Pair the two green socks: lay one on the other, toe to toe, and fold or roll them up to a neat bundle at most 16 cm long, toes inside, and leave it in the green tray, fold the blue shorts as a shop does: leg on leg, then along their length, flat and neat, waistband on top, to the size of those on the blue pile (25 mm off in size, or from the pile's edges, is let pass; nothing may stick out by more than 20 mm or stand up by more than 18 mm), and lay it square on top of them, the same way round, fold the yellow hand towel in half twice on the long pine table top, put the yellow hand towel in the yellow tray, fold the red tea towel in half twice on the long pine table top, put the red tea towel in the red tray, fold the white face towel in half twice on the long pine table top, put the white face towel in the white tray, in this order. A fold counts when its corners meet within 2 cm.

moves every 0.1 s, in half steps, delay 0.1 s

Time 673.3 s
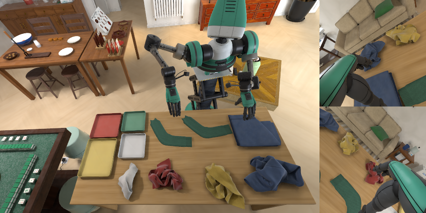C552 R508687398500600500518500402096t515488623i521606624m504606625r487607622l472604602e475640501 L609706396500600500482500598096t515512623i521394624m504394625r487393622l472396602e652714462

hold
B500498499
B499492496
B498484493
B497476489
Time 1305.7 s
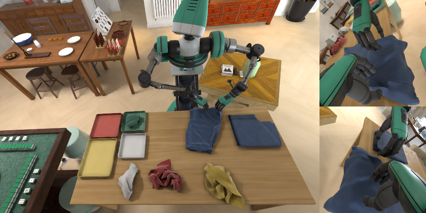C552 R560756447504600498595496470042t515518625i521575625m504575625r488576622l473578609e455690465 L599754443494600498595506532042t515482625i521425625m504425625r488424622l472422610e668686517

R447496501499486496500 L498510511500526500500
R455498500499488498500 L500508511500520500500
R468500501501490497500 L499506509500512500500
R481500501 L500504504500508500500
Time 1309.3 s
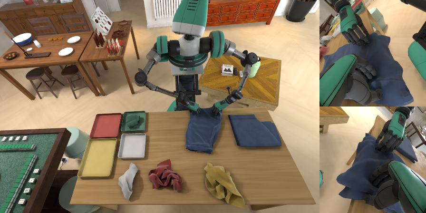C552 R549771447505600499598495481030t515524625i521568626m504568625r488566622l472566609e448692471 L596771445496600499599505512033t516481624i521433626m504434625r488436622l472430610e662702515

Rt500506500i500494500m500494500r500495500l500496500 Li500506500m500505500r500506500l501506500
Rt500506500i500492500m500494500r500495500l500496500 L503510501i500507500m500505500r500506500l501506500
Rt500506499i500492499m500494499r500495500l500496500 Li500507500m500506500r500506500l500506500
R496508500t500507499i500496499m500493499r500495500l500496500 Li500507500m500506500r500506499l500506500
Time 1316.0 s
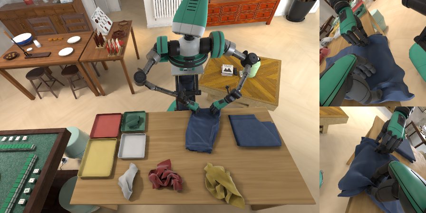C552 R548768446505600499598495481003t514543623i520561625m504561626r487554621l472556609e446690471 L593768445495600499599506512042t515482625i521425625m504425625r488424622l473422609e662702515

L509480501
L510482498
L508484499
L504488500
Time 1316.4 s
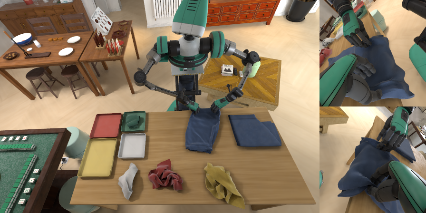C552 R548768446505600499598495481003t514543623i520561625m504561626r487554621l472556609e446690471 L595764445495600499599506513042t515482625i521425625m504425625r488424622l473422609e663699515

L503492501
hold
hold
hold
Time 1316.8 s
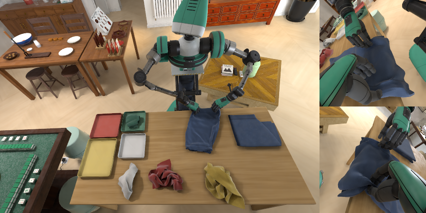C552 R548768446505600499598495481003t514543623i520561625m504561626r487554621l472556609e446690471 L595763445495600499599506512043t515482625i521425625m504425625r488424622l473422609e664698515

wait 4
L498502501
L496504500
L493510498501500497500
L491514499
L491516499
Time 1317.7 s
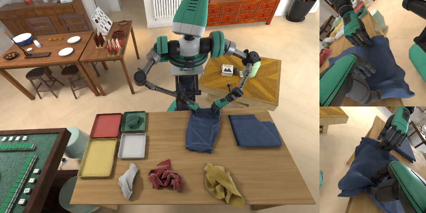C552 R548768446505600499598495481003t514543623i520561625m504561626r487554621l472556609e446690471 L594764445495600500599505512043t515482625i521425625m504425625r488424622l473422609e663699515

L494518500499500498500
L496518501
L498518501
L500518500
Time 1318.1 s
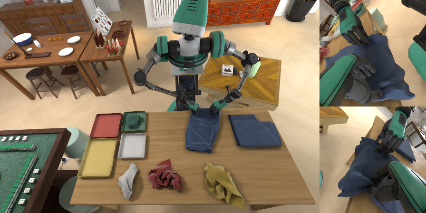C552 R548768446505600499598495481003t514543623i520561625m504561626r487554621l472556609e446690471 L593768445496600500599504513043t515482625i521425625m504425625r488424622l473422609e662702514

L500516500
L500514500
L500510500
L500508500
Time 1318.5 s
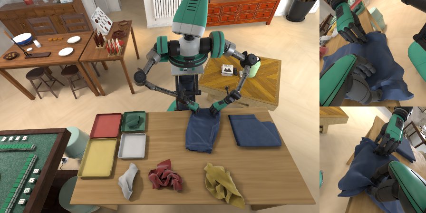C552 R548768446505600499598495481003t514543623i520561625m504561626r487554621l472556609e446690471 L593771445496600500599504512043t516482625i521425625m504425625r488424622l473422609e661704514

L500508500t499499500
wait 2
Lt499497500i500502500m500502500r500502500l500501500
Lt499494500i500505500m500505500r500505500l500504500
hold
Li500505500m500505500r500505500l500504500
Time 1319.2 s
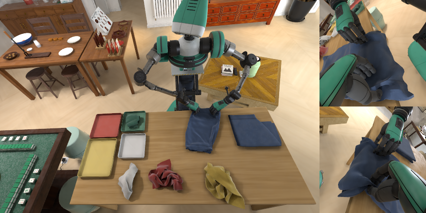C552 R548768446505600499598495481003t514543623i520561625m504561626r487554621l472556609e446690471 L593771445497600499599503513041t515482625i521426625m504427625r488426622l473424609e661704514

Lt500494500i500505500m500505500r500505500l500504500
L501508502i500505500m500505500r500505500l500504500
Lt500494500i500505500m500505500r500505500l500504500
Lt500493500i500506500m500505500r500505500l500505500
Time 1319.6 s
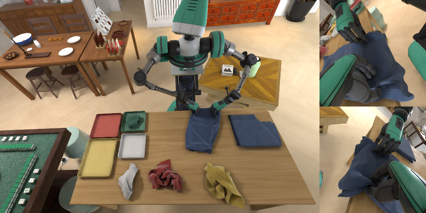C552 R548768446505600499598495481003t514543623i520561625m504561626r487554621l472556609e446690471 L593771445497600499599503513032t515479625i521431626m504432625r488432622l473429609e661704514

Lt500493500i500506500m500505500r500505500l500505500
Lt500497499i500507499m500505500r500505500l500505500
Li500508499m500506500r500505500l500506500
L503510501i500508499m500506499r500505500l500506500
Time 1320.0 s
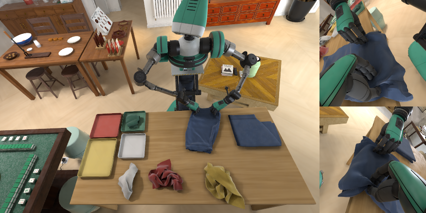C552 R548768446505600499598495481003t514543623i520561625m504561626r487554621l472556609e446690471 L593771445497600499599504512026t514476625i521434626m504436626r488438622l473435610e661704514

Lm500502500r500505500l500506500
Li500507499m500500499r500505500l500506500
Lt501491499i499506498m500503499r500503500l500503500
Lt503475493i499514495m500508497
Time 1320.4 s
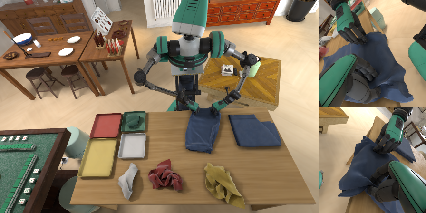C552 R548768446505600499598495481003t514543623i520562625m504561626r487554621l472556609e446690471 L593771445496600499599504512024t514477624i521438626m504438626r488444622l472442610e661704514

Lt505461484i498522490m501513495
Lt505460480i499524489m501514494r500501500l500501500
Lt505470484r500502500l500502500
Lt505473486
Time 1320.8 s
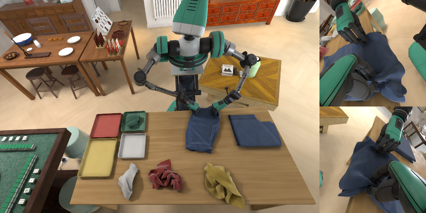C552 R548768446505600499598495481003t514543623i520562625m504561626r487554621l472556609e447690471 L593771445496600499599504512002t514459620i518442624m504444623r488446622l472443610e661704514

Li501523490m500510496r500502500l500502500
Lt506472485i501525490m500511496r500503500l500503500
hold
Lt504471484i497526489m501512496r500504499l500503500
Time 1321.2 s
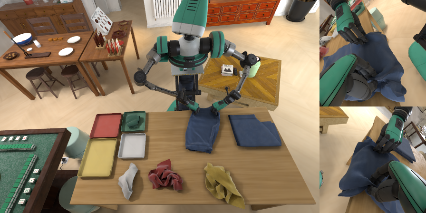C552 R548768446505600499598495481003t514543623i520562625m504561626r487554621l472556609e447690471 L593771445496600499599504512000t516458620i522443625m504444624r488447622l472446610e661704514

Li497526488m502513495l500503500
Lt505469483i497527488r500504499
R497498499 L505508502m501513495l501502499
R499496498 L505506502m499514494
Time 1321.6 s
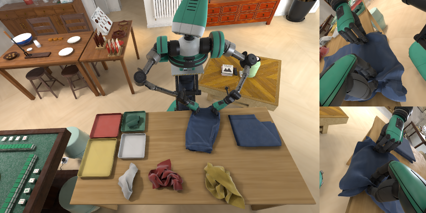C552 R548768446505600499598495481003t514543623i520562625m504561626r487554621l472556609e447690471 L592771445496600499599504513000t516459621i522444626m506446625r487451622l472450610e661704514

R499492496 L504500500502498499500t504467482i496528487
R499488496500502500500 L506492498m501515493
R498484494500504500500 L506482493500496500500t505467481i496529486
R496480495500504500500 L505474492t505466481i496530486
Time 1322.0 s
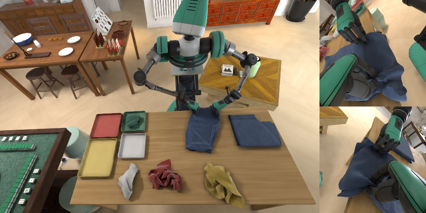C552 R548766446505600499598495480003t514543623i520562625m504561626r487554621l472556609e446689471 L593769445495600500599505513000t516458622i522444627m502447626r487452622l473451609e661704514

R496478495500504500500 L505468492500496500500m502515493
R496478495500504500500 L505466492500496500500
R498478494501504502500 L505466492500496500500t504466480i496531485m501516492
R498476494501504502500 L505468490500496500500
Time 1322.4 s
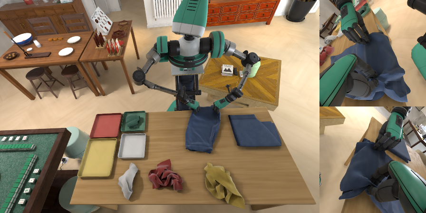C552 R548762445505600499597494478003t514543623i520562625m504561626r487554621l472556609e445688471 L593763443495600499599505516000t517457622i523444627m508447627r487452621l473451609e662701514

R498478494500504500500 L503470490500496500500
R496484495500504500500 L504474492i496532485
R497488497 L504482494499498498500t505465479m503515492
R497492497 L505488496499498498500
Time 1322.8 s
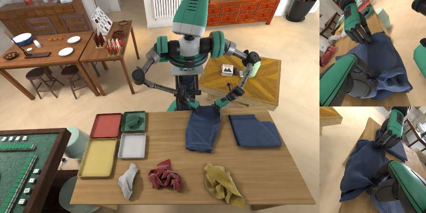C552 R548758444505600499597494475003t514543623i520562626m504561626r487554621l472556609e444686471 L593757441494600499598506518000t516458622i522444627m502449626r487452621l473451609e663699513

hold
R496498500 L504496499500498500500
hold
hold
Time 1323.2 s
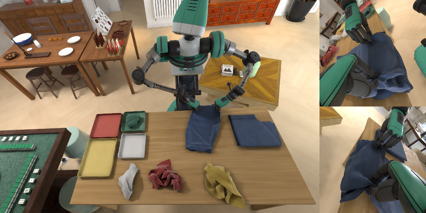C552 R548757444505600499597495475003t514543623i520562626m504561626r487554621l472556609e444686471 L593756441494600499598506519000t516458623i522444627m503449627r487452621l473451609e663699513

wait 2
R497498497501502502500 L503498497
R496496495501504502500 L502494495
R495492493498504501500e497490499 L503488490499498498500
R494488489498504501500 L501484487499496498500
R493486486500506500500 L500480483499496498500
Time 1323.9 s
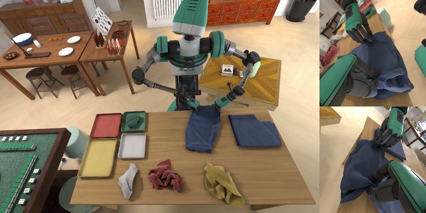C552 R548757443505600499596495474003t514543623i520562625m504561626r487554621l472556609e444685471 L593755440494600499598506520000t516458623i522444627m503449627r487452621l473451609e663699513

R492484484500508500500 L500476478500494500500
R491482482501508502500 L499474475500494500500
R491480482501506502500 L499474475499494498500
R491480482501506502500 L498474477499494498500
